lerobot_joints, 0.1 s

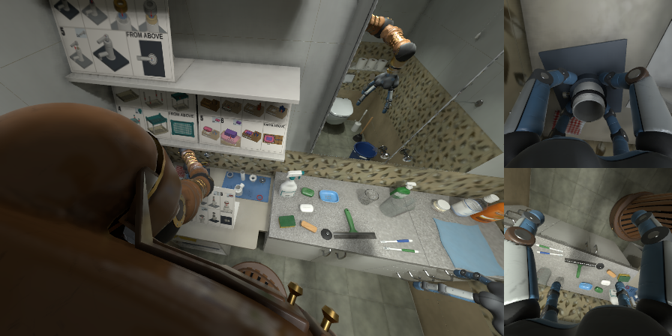R joints 106 76 -99 134 74 -93 -61, 390 -502 480, 0 0 -100, 0 100 0, 195, tips 0 -110 179, 109 0 179, 0 109 179, -109 0 179. L joints 36 32 39 47 -20 -73 12, 456 761 60, 0 0 -100, -22 -98 0, 64, tips 0 41 178, 41 0 178, 1 -43 179, -44 -1 178. Torso joints 688. Base. Head 33 54. Camera 99 45 1123, 49 32 -81, 54 -84 0
{"right_j1.pos": 105.6, "right_j2.pos": 76.3, "right_j3.pos": -99.3, "right_j4.pos": 133.6, "right_j5.pos": 73.8, "right_j6.pos": -92.7, "right_j7.pos": -61.3, "right_grip.pos": 100, "right_thumb_x.pos": 0.0, "right_thumb_y.pos": -109.6, "right_thumb_z.pos": 178.9, "right_index_x.pos": 109.4, "right_index_y.pos": -0.1, "right_index_z.pos": 179.0, "right_middle_x.pos": 0.0, "right_middle_y.pos": 109.4, "right_middle_z.pos": 179.0, "right_ring_x.pos": -109.4, "right_ring_y.pos": -0.1, "right_ring_z.pos": 179.0, "left_j1.pos": 36.3, "left_j2.pos": 31.6, "left_j3.pos": 39.2, "left_j4.pos": 46.8, "left_j5.pos": -19.8, "left_j6.pos": -73.3, "left_j7.pos": 12.1, "left_grip.pos": 33, "left_thumb_x.pos": 0.0, "left_thumb_y.pos": 41.4, "left_thumb_z.pos": 178.2, "left_index_x.pos": 40.7, "left_index_y.pos": -0.4, "left_index_z.pos": 178.5, "left_middle_x.pos": 0.7, "left_middle_y.pos": -42.6, "left_middle_z.pos": 178.9, "left_ring_x.pos": -43.5, "left_ring_y.pos": -1.0, "left_ring_z.pos": 178.3, "t1.pos": 688.1, "forward.pos": 0.0, "left.pos": 0.0, "turn_left.pos": 0.0, "pan.pos": 32.9, "tilt.pos": 54.1}

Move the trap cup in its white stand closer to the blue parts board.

{"right_j1.pos": 105.9, "right_j2.pos": 76.3, "right_j3.pos": -99.4, "right_j4.pos": 133.4, "right_j5.pos": 73.7, "right_j6.pos": -92.6, "right_j7.pos": -61.7, "right_grip.pos": 100, "right_thumb_x.pos": 0.0, "right_thumb_y.pos": -109.6, "right_thumb_z.pos": 178.9, "right_index_x.pos": 109.3, "right_index_y.pos": -0.1, "right_index_z.pos": 179.0, "right_middle_x.pos": 0.0, "right_middle_y.pos": 109.3, "right_middle_z.pos": 179.0, "right_ring_x.pos": -109.3, "right_ring_y.pos": -0.1, "right_ring_z.pos": 179.0, "left_j1.pos": 32.6, "left_j2.pos": 27.4, "left_j3.pos": 40.1, "left_j4.pos": 56.3, "left_j5.pos": -15.9, "left_j6.pos": -77.5, "left_j7.pos": 9.7, "left_grip.pos": 25, "left_thumb_x.pos": 0.0, "left_thumb_y.pos": 12.5, "left_thumb_z.pos": 164.3, "left_index_x.pos": 1.1, "left_index_y.pos": 0.3, "left_index_z.pos": 155.9, "left_middle_x.pos": -0.4, "left_middle_y.pos": -0.3, "left_middle_z.pos": 155.2, "left_ring_x.pos": -2.0, "left_ring_y.pos": 0.5, "left_ring_z.pos": 156.5, "t1.pos": 689.0, "forward.pos": 0.0, "left.pos": 0.0, "turn_left.pos": 0.0, "pan.pos": 32.9, "tilt.pos": 54.1}
